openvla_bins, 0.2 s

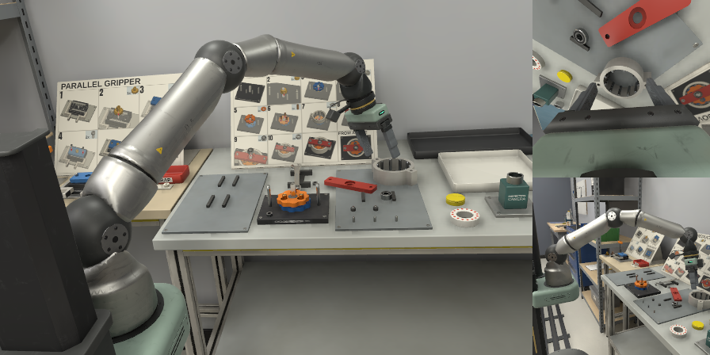R 287 -65 1225, 41 86 31, -46 -9 88, 89. Base. Camera 518, -10 -92 -39

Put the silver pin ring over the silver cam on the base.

138 128 130 153 177 139 224 128 128 128
